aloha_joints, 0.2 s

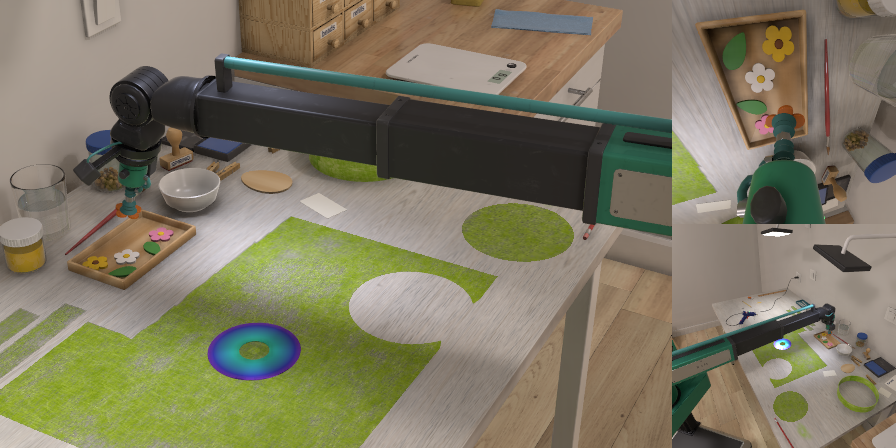R joints -52 89 235 235 0 -76 90, 660 785 826, 14 18 -97, 60 77 23, 0. Torso joints 530. Camera -768 838 1647, 83 -21 -52, -25 -97 -1
[-0.909, 1.554, 0.235, 0.235, 0.003, -1.321, 1.571, 0.00, 0.530]

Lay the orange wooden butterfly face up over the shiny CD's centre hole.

[-0.925, 1.558, 0.209, 0.209, -0.001, -1.194, 1.569, 0.00, 0.530]
